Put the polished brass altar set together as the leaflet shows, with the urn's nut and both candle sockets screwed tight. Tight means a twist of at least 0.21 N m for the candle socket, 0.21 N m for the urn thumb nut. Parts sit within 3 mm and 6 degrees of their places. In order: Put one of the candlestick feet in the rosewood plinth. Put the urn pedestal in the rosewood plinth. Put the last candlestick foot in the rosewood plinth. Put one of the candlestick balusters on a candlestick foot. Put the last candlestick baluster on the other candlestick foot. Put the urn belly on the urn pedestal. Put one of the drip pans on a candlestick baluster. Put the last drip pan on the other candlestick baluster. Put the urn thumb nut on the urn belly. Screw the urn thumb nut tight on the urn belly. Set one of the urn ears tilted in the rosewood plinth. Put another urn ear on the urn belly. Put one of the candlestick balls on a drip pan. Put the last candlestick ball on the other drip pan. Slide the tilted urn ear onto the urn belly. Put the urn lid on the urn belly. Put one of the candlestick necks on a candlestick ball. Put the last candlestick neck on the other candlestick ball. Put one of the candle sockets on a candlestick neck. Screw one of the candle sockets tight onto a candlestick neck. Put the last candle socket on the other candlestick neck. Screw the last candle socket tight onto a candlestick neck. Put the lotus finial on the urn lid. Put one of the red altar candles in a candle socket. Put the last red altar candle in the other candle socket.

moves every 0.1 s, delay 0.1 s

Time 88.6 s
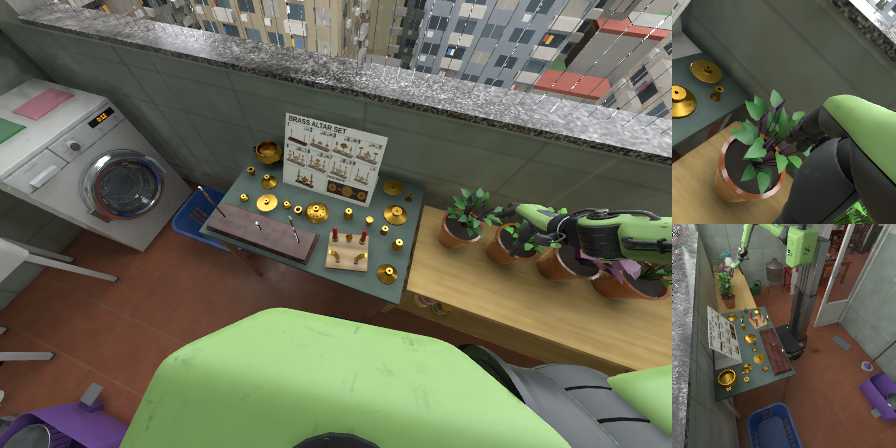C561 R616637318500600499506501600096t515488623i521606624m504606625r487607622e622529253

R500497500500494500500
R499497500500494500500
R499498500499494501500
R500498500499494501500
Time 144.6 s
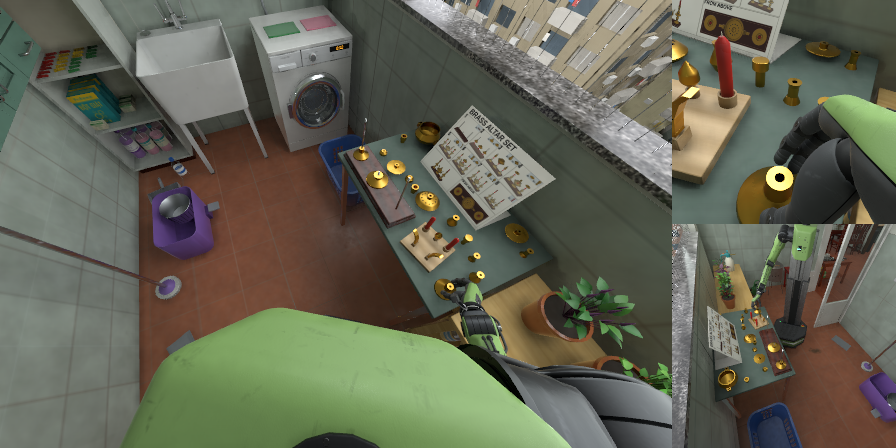C561 R600700295476590537584500554041t515518624i523575625m506575625r490540566e575621202

Ri500496500
Rt500505500i500496500m500495500
Rt500505500i500496500m500495500
Ri500496500m500495500
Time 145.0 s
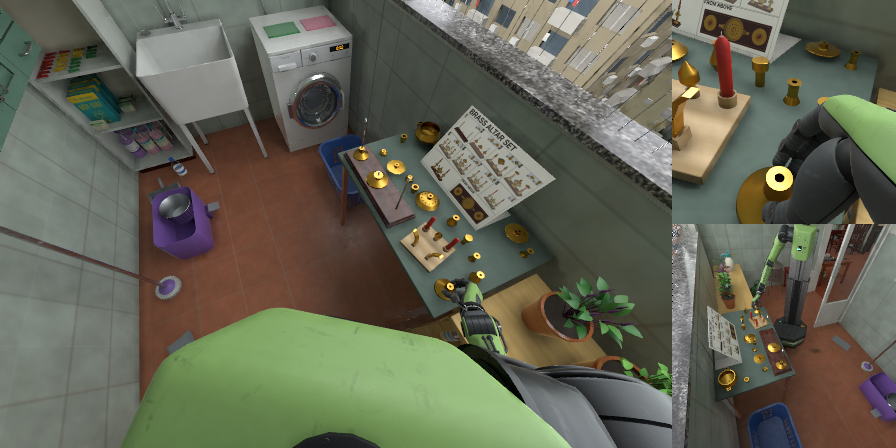C561 R600700295476590537584500554029t515525625i523570625m506569625r490540566e575621201

Rt500505500i500496500m500495500
Rt500505500i500496500m501500500
Ri500501500
Rt500501500i501500500m500499500
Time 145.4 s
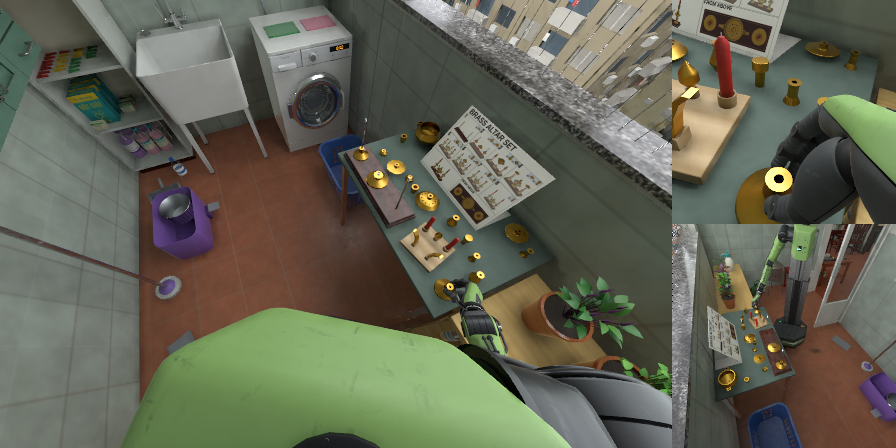C561 R600700295476590537584500554021t515530625i524567625m507566625r490540566e575621201

Rt501511497i499494499m499493498r500500499
Rt502522492i499488497m499487496r500500497
Rt504530487i498484495m499484493
Ri498486495r500500497
Rt504530487i498485495m499484493r500500497
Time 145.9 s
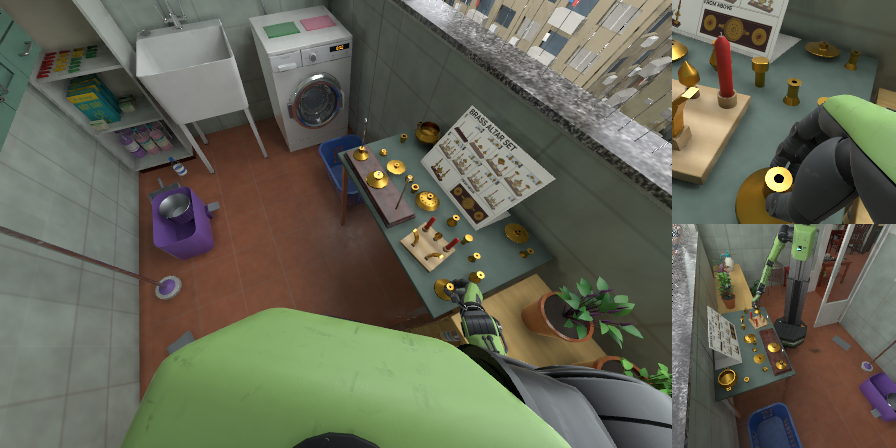C561 R600700295476590537584500554017t515532624i524565625m506564625r490540563e575621201

hold
Rr500500497
R500499500
R500495500r500501497
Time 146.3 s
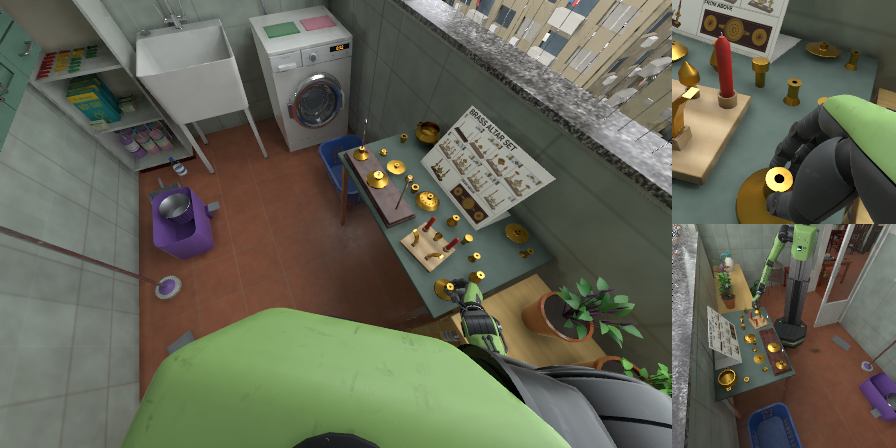C561 R600700295476590537584500554016t514533624i525565625m505564625r490540560e575621202

R500490500
R499483500
R499480500t505528488i497485495r500501498
R500479500
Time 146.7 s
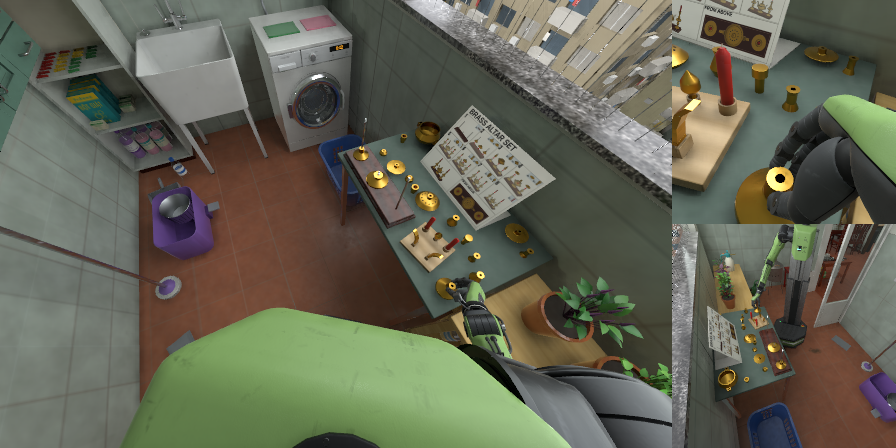C561 R600696295476590537584500554016t514533624i525565625m505564626r490541557e576619200

R500481500
R500487500
hold
hold
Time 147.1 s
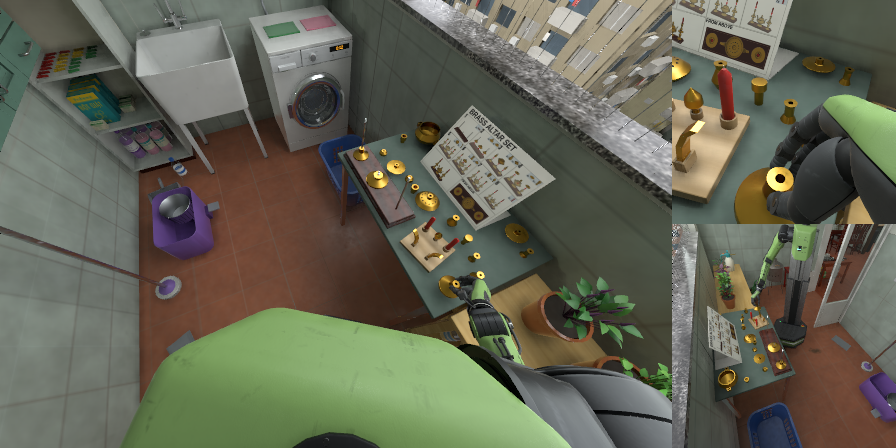C561 R600690295477590537584500554016t514533624i524565625m505564626r490542556e580616197

Rr500501500
hold
hold
hold
R499498501
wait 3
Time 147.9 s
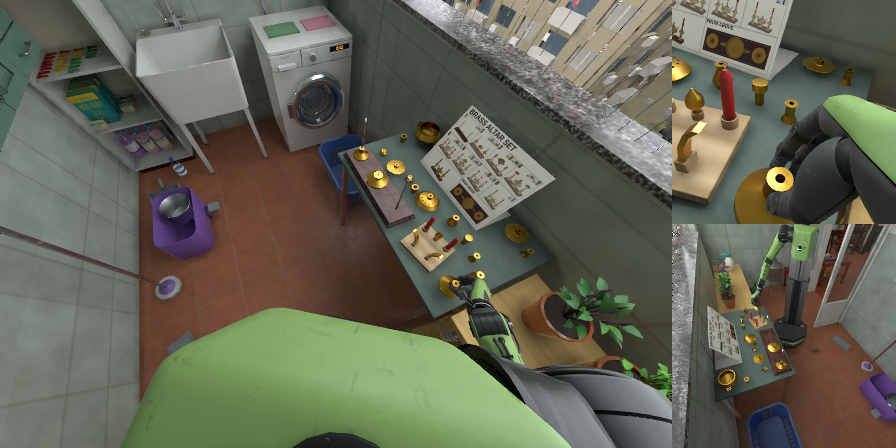C561 R600690295477590537584500554016t514533624i524565625m505564626r490543556e580616197

R499489501500501500500
R498479504
R495470511499502499500
R492467517499503499500
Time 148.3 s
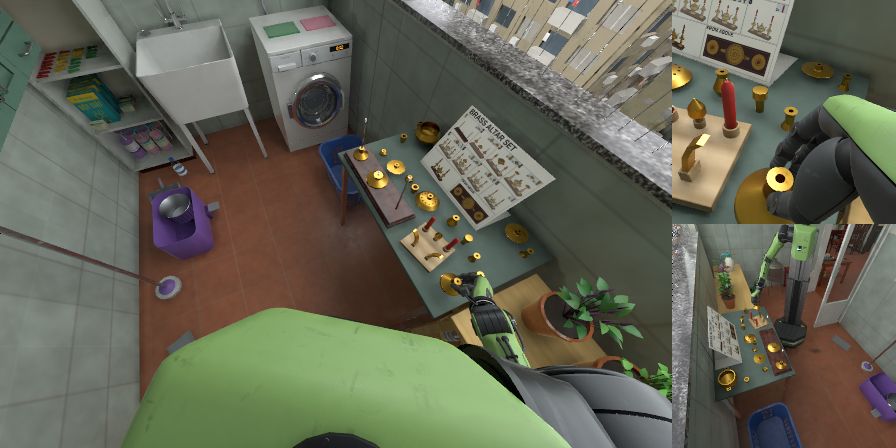C561 R600685296477590537585500553016t514533624i524565625m505564626r490543556e582615196

R488464526500503499500
R485464532500502499500
R483467537500501499500
R483471540500500499500
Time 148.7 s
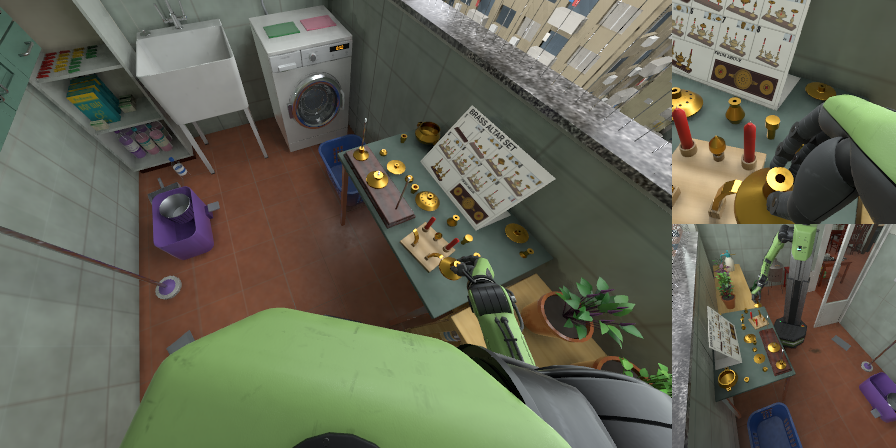C561 R595670308480591537587499549016t514533624i524565625m505564626r490543556e581617202

R482474541i497484494m501483492
R481474541501497500500
R480473540501495500500
R480472539500494500500
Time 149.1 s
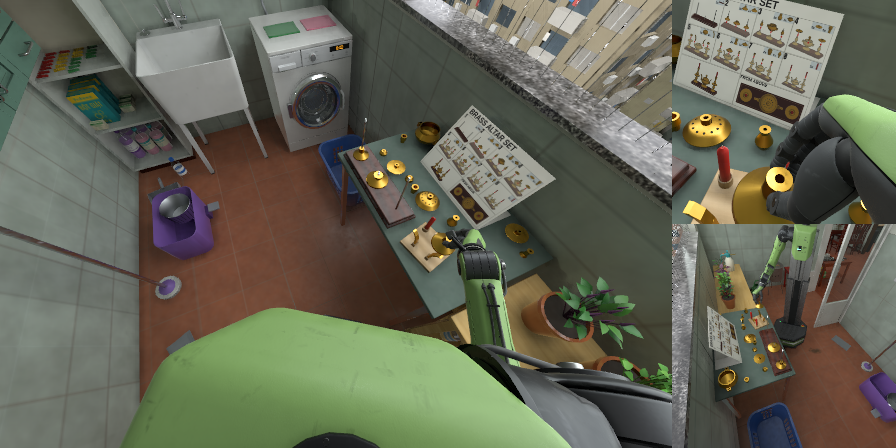C561 R588660325480591537586498551016t514533624i524565625m507564626r490543556e573626218

R479471539500494500500
R479471539500493500500
R480471539500492500500
R480472539501492499500
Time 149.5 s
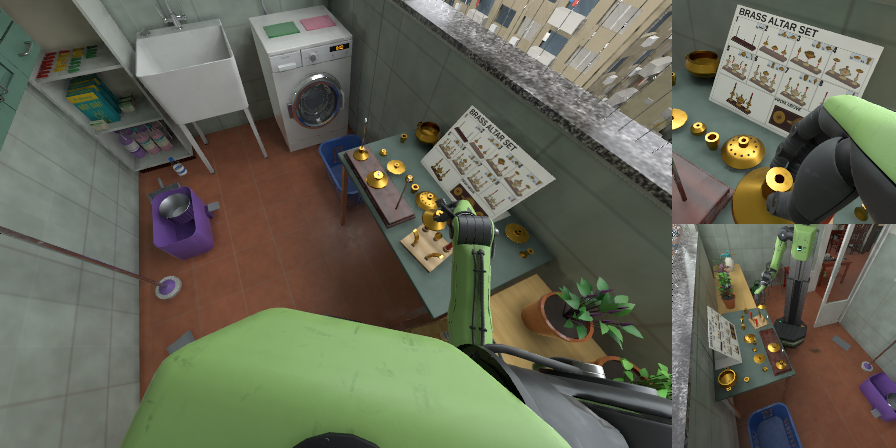C561 R579648341477591535581498559016t514533624i524565625m507564626r490543556e565630237

R481474541501491500500
R481476543500491500500
R482479544500491500500
R483483544500491499500
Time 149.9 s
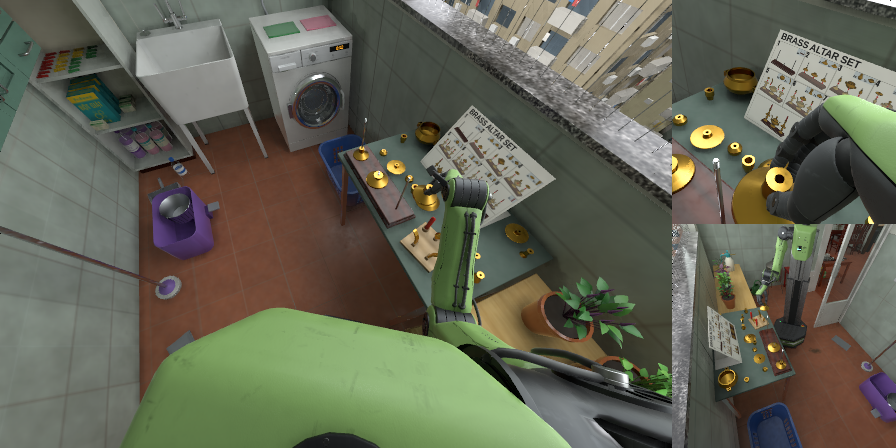C561 R571638359474591531573498568016t514533624i524565625m507564626r490543556e558628257

R484488542500491499500
R485494537501492499500
R489505525501495500500
R494513513501497500500
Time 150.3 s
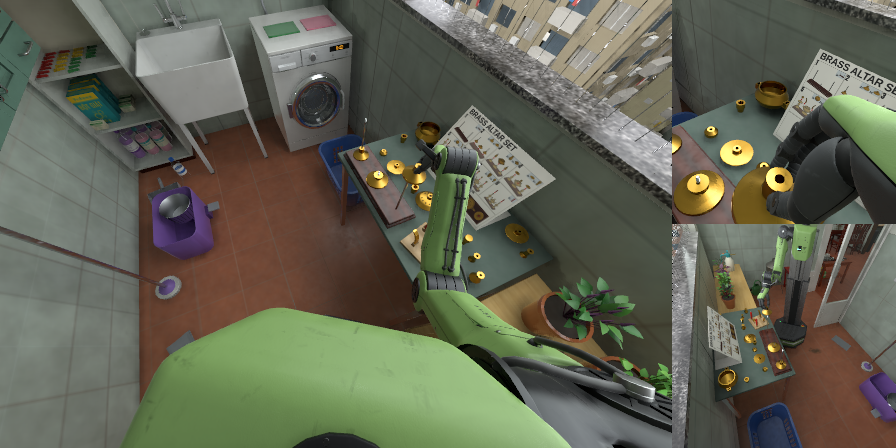C561 R565635375471592528564497577016t514533624i524565625m507564626r490543556e553621274

R498510504
R500503500
hold
hold
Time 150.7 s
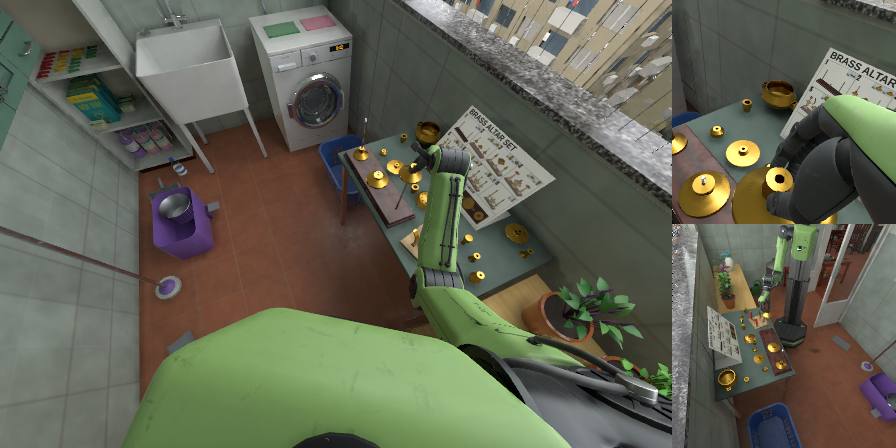C561 R564639378471592528563496578016t514533624i524565625m507564626r490543556e551620276

R500498499500500500500
hold
R500499499499499500500
R500500500499498498500
R499501500498497498500
R499501500498497498500
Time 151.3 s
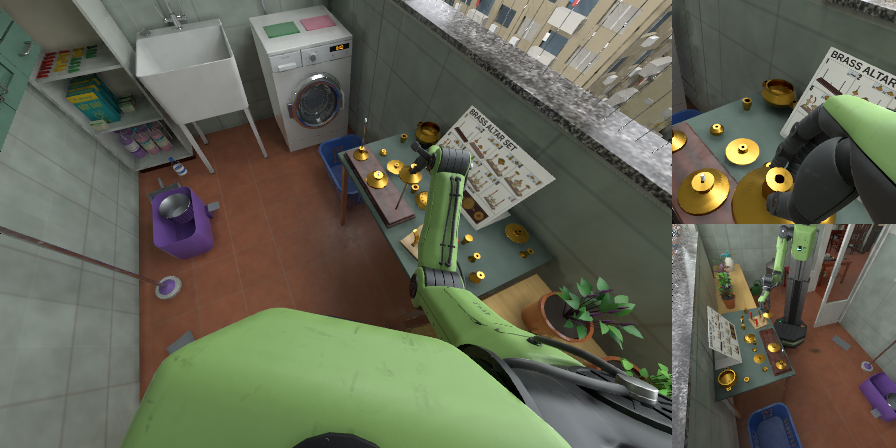C561 R564639377472592526562497578016t514533624i524565625m507564626r490543556e552620276

R499501499498498498500t506529488i497484495
R500502499
R500503500
R500503500
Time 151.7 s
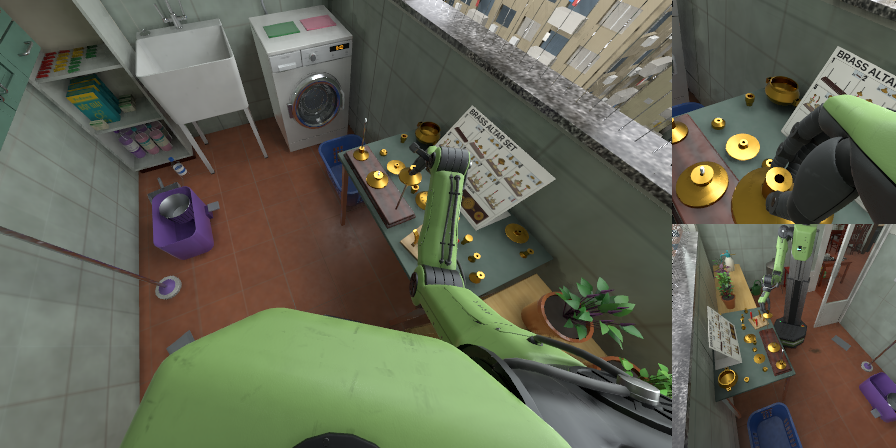C561 R564640377473594523559497580016t515533624i523565625m507564626r490543556e552620277

R499504499
R499504499
R499503499
hold
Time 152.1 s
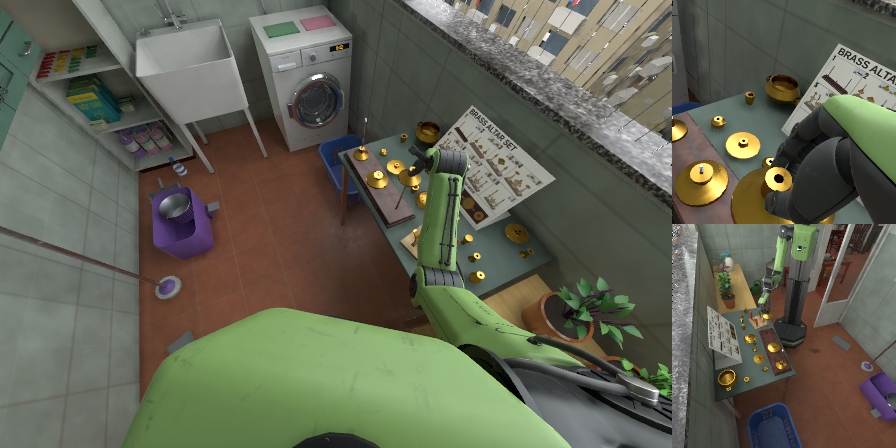C561 R564642377473594523559497580017t516533624i523565625m507564626r490543556e551620276

R499500499
hold
R499499499500500500500
hold
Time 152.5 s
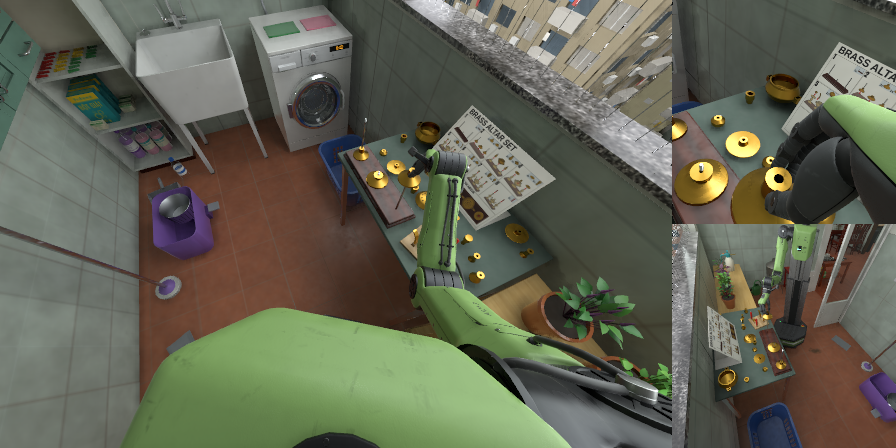C561 R564643377473593523559497580017t516533624i523565625m507564626r490543556e551620276

hold
R498498499t503528488
hold
hold
hold
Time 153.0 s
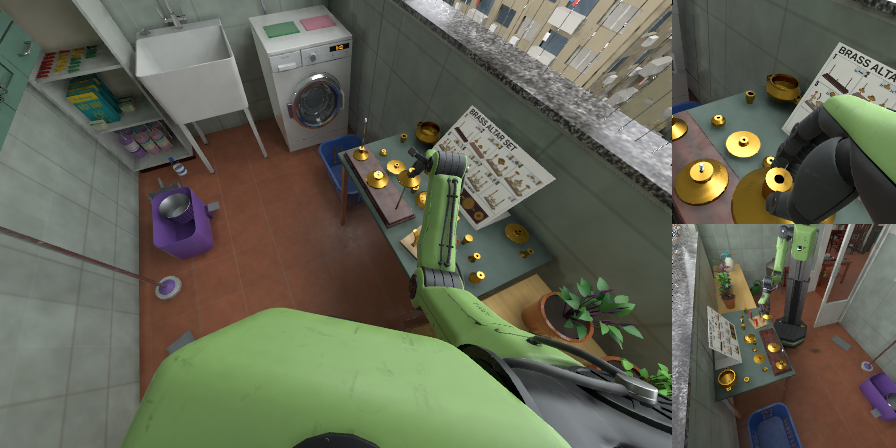C561 R564643377473593523559497580016t514533624i523565625m507564626r490543556e551620276

R499505499
R499514499
R499523499
R498531498
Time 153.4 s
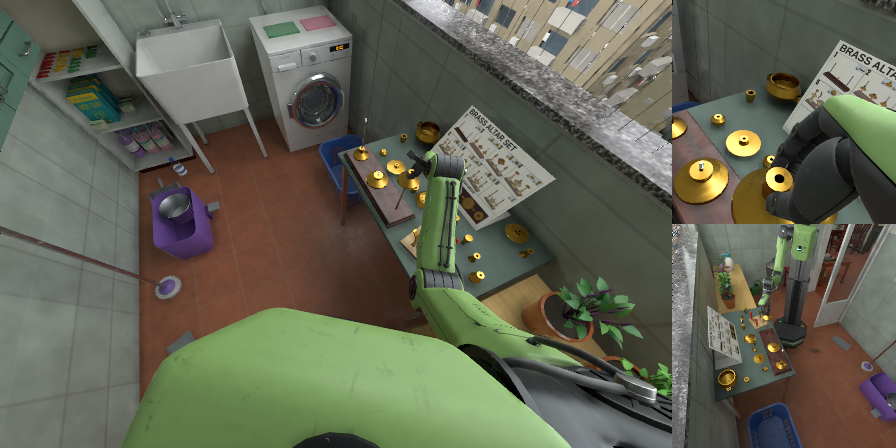C561 R564647377473593524559497580016t514533624i523565625m507564626r490543556e551621275

R499534499
R498534499
R498533499
R499533499
